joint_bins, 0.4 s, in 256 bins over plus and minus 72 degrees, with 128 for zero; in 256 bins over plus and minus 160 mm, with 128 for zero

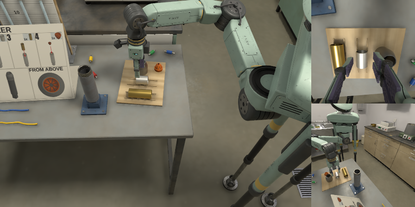R joints 60 103 -79 104 -74 97 26, 701 -46 89, 0 0 -100, 35 -94 0, 47. Torso joints 594. Base. Camera 327 598 859, 24 -54 -81, -90 -43 1

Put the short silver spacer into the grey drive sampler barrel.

128 123 121 133 121 122 130 99 128 128 128 128
